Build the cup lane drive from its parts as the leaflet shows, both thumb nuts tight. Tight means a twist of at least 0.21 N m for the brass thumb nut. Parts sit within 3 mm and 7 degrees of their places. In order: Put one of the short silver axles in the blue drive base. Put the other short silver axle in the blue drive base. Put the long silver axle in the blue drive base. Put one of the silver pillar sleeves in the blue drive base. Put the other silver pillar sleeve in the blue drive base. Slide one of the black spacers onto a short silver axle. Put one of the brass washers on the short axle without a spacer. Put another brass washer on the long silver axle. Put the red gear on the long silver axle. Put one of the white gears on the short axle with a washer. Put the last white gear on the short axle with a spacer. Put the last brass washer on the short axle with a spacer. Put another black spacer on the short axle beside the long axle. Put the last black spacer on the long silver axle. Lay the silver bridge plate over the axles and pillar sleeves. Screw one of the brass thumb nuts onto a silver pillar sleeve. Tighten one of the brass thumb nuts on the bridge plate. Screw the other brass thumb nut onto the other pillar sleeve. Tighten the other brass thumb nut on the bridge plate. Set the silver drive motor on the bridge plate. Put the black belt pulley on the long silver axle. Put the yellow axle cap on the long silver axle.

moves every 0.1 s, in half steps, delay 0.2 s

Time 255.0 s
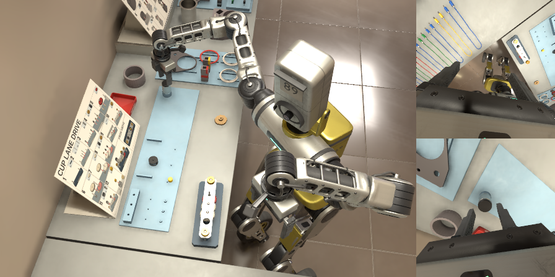C554 R455848578500600500560500420048e525782583 L537757377500600500448500585110e603730375

hold
hold
R498514501500502500500
R497530503
R497542503
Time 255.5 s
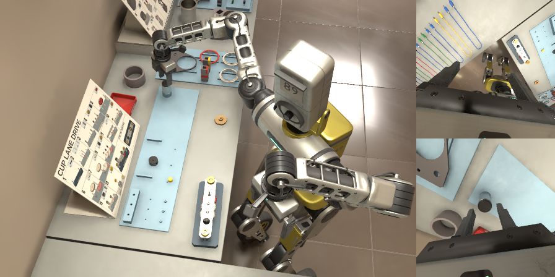C554 R455849578500600500560500420048e526782583 L537757377500600500448500585110e603730375

R500546500
R500536500
R500524500
R500512500
hold
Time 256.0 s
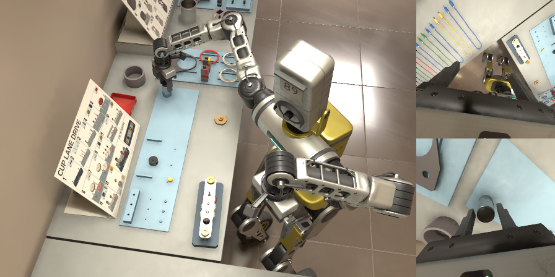C554 R454860578500600500559500419048e523783583 L537757377500600500448500585110e603730375

hold
R500500500500502500460
R500500500500502500460
R500500500500500500460
R500500500500500500490
R500500500500500500490
